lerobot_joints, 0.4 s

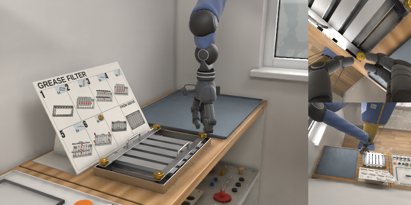R joints 103 19 -130 125 -54 -9 -125, 544 -59 63, 0 0 -100, 68 -73 0, 26, tips 0 -25 159, 15 23 160, -15 23 160. Torso joints 851. Base. Camera 56 973 488, 54 -80 -28, -83 -56 -1
{"j1.pos": 103.4, "j2.pos": 19.3, "j3.pos": -129.9, "j4.pos": 125.0, "j5.pos": -53.7, "j6.pos": -8.7, "j7.pos": -124.8, "grip.pos": 17, "thumb_x.pos": 0.0, "thumb_y.pos": -25.1, "thumb_z.pos": 158.8, "index_x.pos": 15.2, "index_y.pos": 23.2, "index_z.pos": 160.0, "middle_x.pos": -15.2, "middle_y.pos": 23.3, "middle_z.pos": 159.9, "t1.pos": 851.4, "forward.pos": 0.0, "left.pos": 0.0, "turn_left.pos": 0.0}

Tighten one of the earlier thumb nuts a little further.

{"j1.pos": 101.7, "j2.pos": 20.3, "j3.pos": -128.3, "j4.pos": 124.2, "j5.pos": -55.4, "j6.pos": -9.0, "j7.pos": -125.8, "grip.pos": 17, "thumb_x.pos": 0.0, "thumb_y.pos": -25.6, "thumb_z.pos": 158.8, "index_x.pos": 15.2, "index_y.pos": 23.2, "index_z.pos": 159.9, "middle_x.pos": -15.2, "middle_y.pos": 23.4, "middle_z.pos": 159.9, "t1.pos": 843.3, "forward.pos": 0.0, "left.pos": 0.0, "turn_left.pos": 0.0}
